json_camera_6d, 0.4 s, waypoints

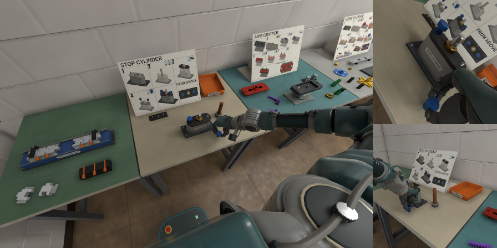R 172 49 738, 1 57 82, -73 -55 40, 19, tips 15 29 124, 24 63 125, 6 63 125, -9 40 59, -21 40 53. Base. Head -20 55. Camera 671, 0 -57 -82
{"arm": {"position": [0.172, 0.049, 0.738], "rotation": [-0.684, 0.602, -0.412, -0.730, -0.555, 0.400], "gripper": 0.019, "thumb": [0.015, 0.029, 0.124], "index": [0.024, 0.063, 0.125], "middle": [0.006, 0.063, 0.125], "ring": [-0.009, 0.040, 0.059], "little": [-0.021, 0.040, 0.053]}, "base": [0.000, 0.000, 0.000], "head": [-0.350, 0.958]}

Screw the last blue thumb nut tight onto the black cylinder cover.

{"arm": {"position": [0.172, 0.036, 0.720], "rotation": [-0.683, 0.602, -0.412, -0.730, -0.555, 0.399], "gripper": 0.005, "thumb": [0.015, 0.043, 0.120], "index": [0.023, 0.058, 0.124], "middle": [0.006, 0.057, 0.123], "ring": [-0.010, 0.042, 0.057], "little": [-0.021, 0.042, 0.051]}, "base": [0.000, 0.000, 0.000], "head": [-0.350, 0.958]}
